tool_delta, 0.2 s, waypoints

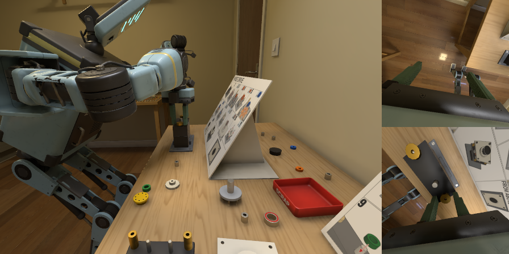R -51 183 647, 0 100 1, 93 1 -36, 37. L -63 49 1125, 0 100 0, -5 0 -100, 110. Base. Camera 297, -1 30 95, 100 5 0

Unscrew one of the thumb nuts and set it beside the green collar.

R499500500500500530500 B500500500
